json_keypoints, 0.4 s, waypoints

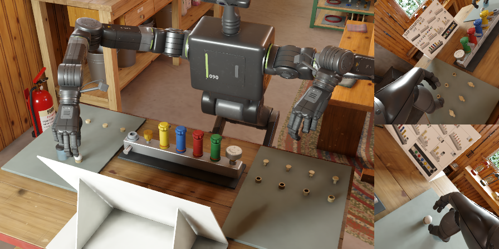R 637 -299 63, 0 0 -100, 94 34 0, 38, tips 15 20 124, 23 73 125, 6 73 125, -10 40 66, -21 39 60. L 439 335 163, 0 0 -100, -93 38 0, 29, tips 15 -25 124, 23 -68 125, 6 -69 125, -10 -40 66, -22 -39 60. Base. Camera 1540 442 896, -77 -32 -56, -38 92 0
{"right": {"points": [637.0, -299.1, 182.8, 609.4, -309.3, 62.9, 663.9, -289.7, 62.7], "thumb": [15.0, 20.4, 124.4], "index": [23.4, 73.3, 125.4], "middle": [6.5, 73.5, 125.4], "ring": [-9.8, 40.4, 65.8], "little": [-21.3, 39.2, 59.5]}, "left": {"points": [439.3, 335.1, 283.3, 416.9, 344.3, 163.3, 461.8, 325.9, 163.4], "thumb": [14.7, -24.9, 124.1], "index": [23.2, -68.4, 125.1], "middle": [6.4, -68.6, 124.8], "ring": [-9.8, -39.9, 65.9], "little": [-21.6, -38.7, 59.7]}, "base": [0.0, 0.0, 0.000]}

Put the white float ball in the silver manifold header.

{"right": {"points": [634.3, -298.2, 152.2, 606.8, -308.5, 32.3, 661.3, -288.9, 32.1], "thumb": [14.9, 20.9, 124.4], "index": [23.5, 74.0, 125.8], "middle": [6.5, 73.7, 125.4], "little": [-21.0, 39.3, 59.3]}, "left": {"points": [439.4, 335.4, 283.1, 417.0, 344.4, 163.1, 461.9, 326.1, 163.1], "thumb": [14.8, -25.0, 124.1], "middle": [6.4, -68.5, 124.8], "ring": [-9.9, -39.9, 65.8], "little": [-21.4, -38.7, 59.8]}}
